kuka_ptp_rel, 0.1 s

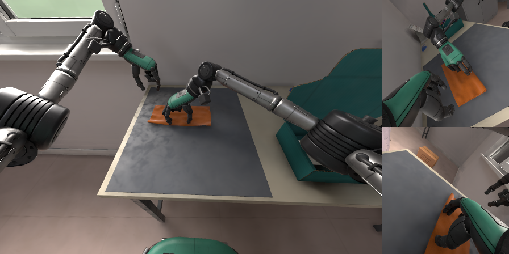R joints 86 15 -72 70 94 -67 -43, 565 78 17, 0 2 -100, -2 100 2, 58, tips 15 10 124, 24 83 126, 6 84 125, -10 41 66, -21 39 60. L joints 90 24 -40 44 85 -100 -73, 654 197 110, -1 0 -100, -1 100 0, 27, tips 15 -18 124, 15 -76 126, 7 -43 75, -10 -40 67, -22 -38 60. Torso joints 158. Base. Head 3 34. Camera 191 5 394, 67 5 -74, 6 -100 -1

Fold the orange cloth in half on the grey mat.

R: PTP_REL {A1 -0.16, A2 -0.10, A3 -0.03, A4 -0.25, A5 -0.06, A6 0.11, A7 -0.22}
R: GRIP(58.2)
L: PTP_REL {A1 0.04, A2 -0.05, A3 -0.01, A4 -0.13, A5 -0.02, A6 0.01, A7 -0.06}
L: GRIP(27.0)
